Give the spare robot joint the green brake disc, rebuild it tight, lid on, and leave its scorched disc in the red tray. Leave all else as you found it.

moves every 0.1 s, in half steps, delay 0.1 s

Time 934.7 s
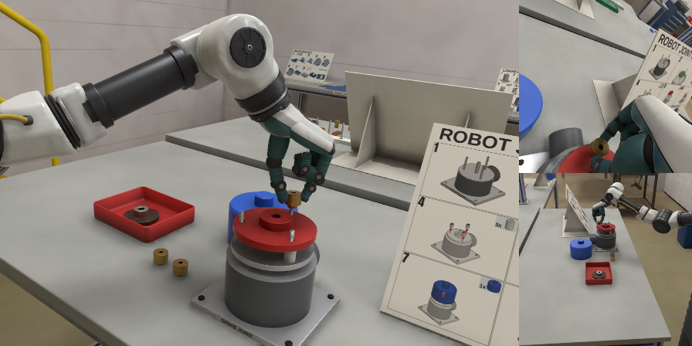C520 R516555388499600500595501531009t515530624i515563625m506545563r490543557l478542551e421532355

Rt501508498i501491497
R496498500t500506499i500493498
Rt500505499i500495498m500500501r500499501l501499501
R496498498t500504499i500496499m500499503r500499502l501499502
R496498498t500504499i500497499m500499504r500499503l501499503
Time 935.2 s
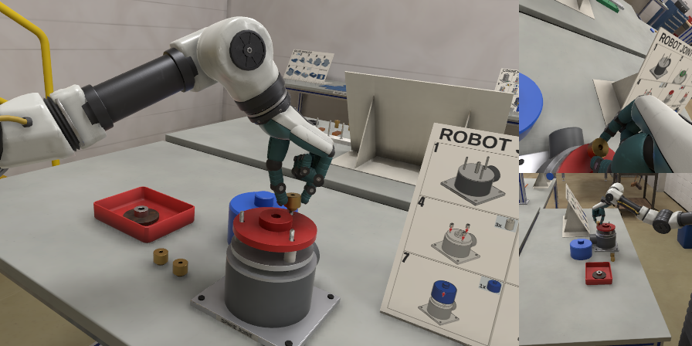C520 R516556388499600500595501531010t515529625i515563626m506545563r490543556l478542551e421532355

R496498498t500503499m500499504r500499503l501499503
R496498500m500500504r500499503
R496498500t501504499r500499503l500499502
R496500500t501508498i501492498m500500501r500500501l500500501
Rt501512497i502488497m500500498r500501498l500501499
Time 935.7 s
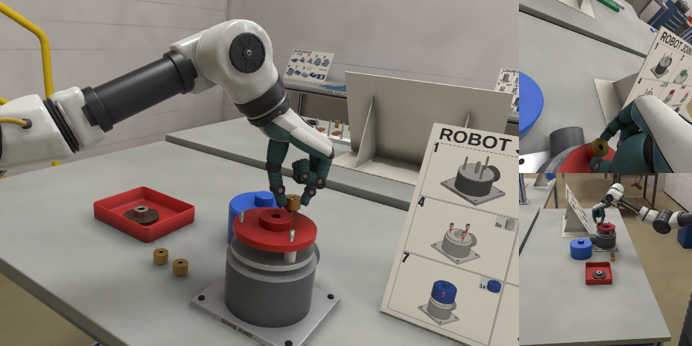C520 R516557388499600500595501531010t515529624i515564625m506544569r490541561l479540555e421532355

R496500500t501513496i502487496m500500497l501501498
R496494500m500500497r500501497
Rm500500497r500501497l500501498
Rt502513497l500500498
Rm500501498r500501497l500500498
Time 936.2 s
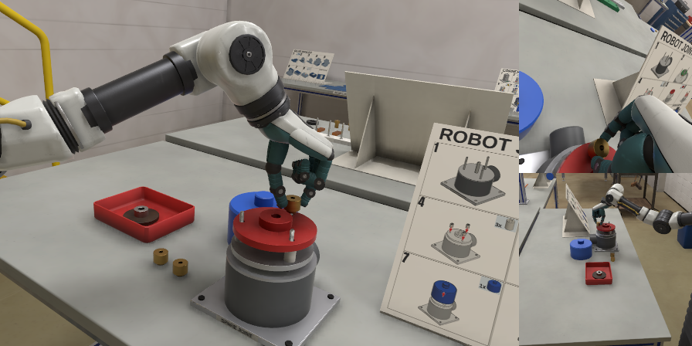C520 R516557388499600500595501531009t515530624i515563625m507544565r490542558l479541553e421533355

hold
hold
Rt501509498i501492498m500501499l500501499
R496496500t501507498i501494498l500501500
R496498500502508500500t501506499i500496499m500500501r500499501l500500501
R496498500502524500500t501505499i500497499m500499503r500499503l500499502
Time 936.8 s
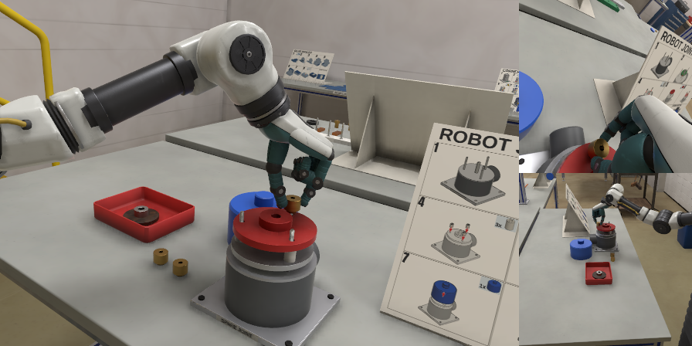C520 R516557388500600500595501531010t514529624i515563625m507545563r490543556l478542551e421533355

R496498500500540500500t502506498i501495499m500499504r500499503l501499503
R496500500498546500500t502507498m500500502l501499502
R494498501500548500500t502508498i501493498
R494498501500548500500t503512497i501490497m500500499r500500499l500500499
R496498500500548500500t504514497i502488497m500500498r500501498l500501498
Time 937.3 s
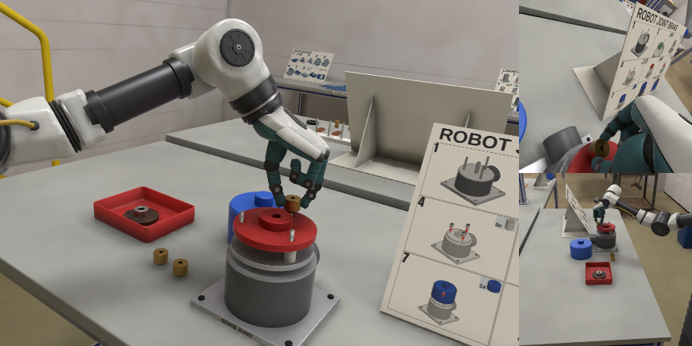C520 R516557388500600501600500497010t514529624i515563625m507544566r490542559l479540554e419533360

R496498500498548500500
R496498500498548500500m500501498r500501498
R494498501500548500500t504512497i501490497l500501499
R496498500500548500500t503509498i500493498
R496498500500548500500t503507498i500495498
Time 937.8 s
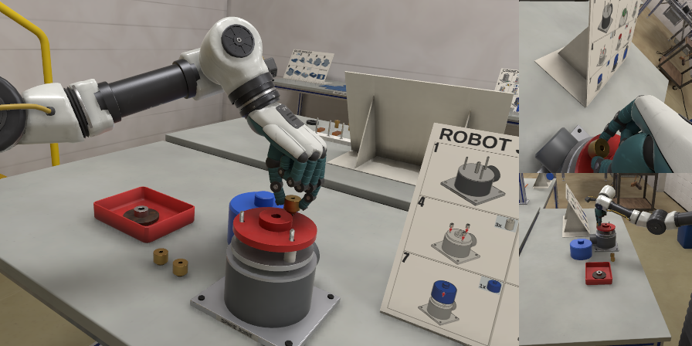C520 R516557387500600501590501457010t514530624i516563625m507545563r490543556l478542551e419529370

R494498501498540500500t503506499i500496499m500499501r500499501l500499501
Rt503505499i500497499m500499503r500499502l501499502
Rt503506499i500496499m500499504r500499503l501499503
Ri501494499m500500502
hold
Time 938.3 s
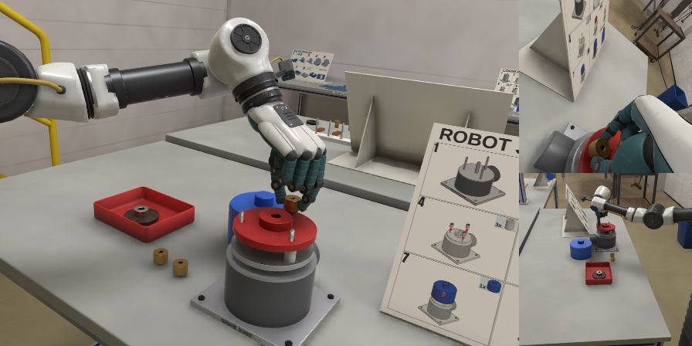C520 R516557387500600500579500439010t514529624i515564625m507544566r490542559l479541553e419520377

Ri500495499
Rt501502499i500498499
Rt500499500i500501500
Rt500497500i500503500
Rt500495500i500505500
Rt500495500i500506500m500499503r500500502l500499502
